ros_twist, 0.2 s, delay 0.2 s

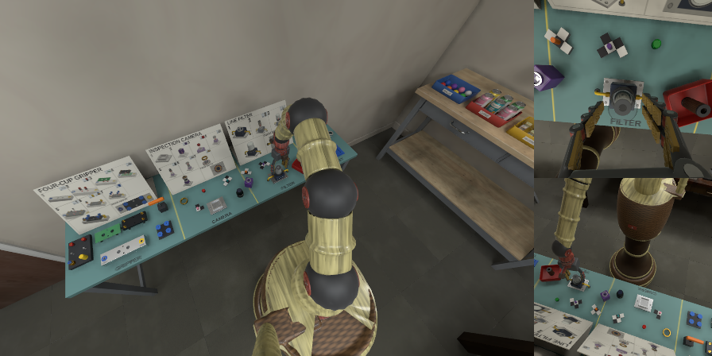R 669 -142 92, 1 0 -100, 29 -96 0, 77. Camera 48 165 1062, 50 -19 -84, -35 -94 0

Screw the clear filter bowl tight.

twist: {linear: {x: -0.002, y: 0.000, z: 0.171}, angular: {x: 0.00, y: -0.01, z: 0.00}}
gripper: {position: 0.130}
